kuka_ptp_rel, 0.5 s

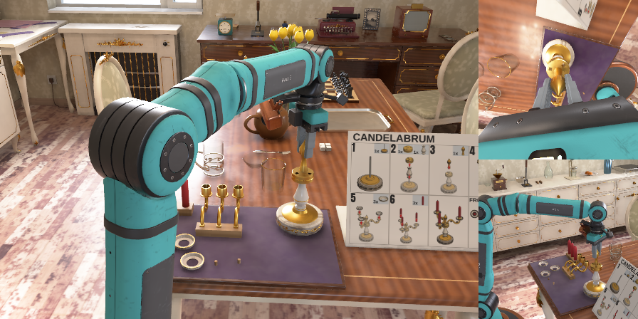R joints 54 4 91 0 85 -146, 442 -515 236, 0 0 -100, -100 -4 0, 26. Camera -440 -2 730, 83 -31 -46, -35 -94 0

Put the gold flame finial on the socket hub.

PTP_REL {A1 0.05, A2 0.15, A3 -0.16, A4 0.25, A5 0.38, A6 58.45}
GRIP(0.5)
